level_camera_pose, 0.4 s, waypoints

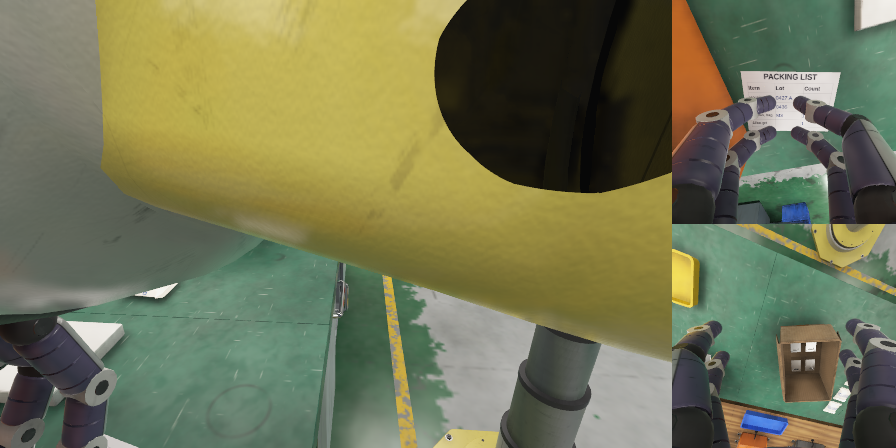R -138 127 1024, 0 100 0, 29 0 -96, 202, tips 29 -117 235, 29 116 235, -29 116 235, -29 -116 235. L -251 293 163, 0 100 0, 32 0 95, 27, tips 29 27 235, 29 -26 234, -29 -26 234, -29 26 234. Camera 376, 0 36 93, 100 -1 0
R466532506500600500529500404202t500500500i500500500m500500500r500500500 L437573291500600500532500595027t500500500i500500500m500500500r500500500

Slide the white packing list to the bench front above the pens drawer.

L438575291500600500532500595030t500501500i500498501m500498501r500502501
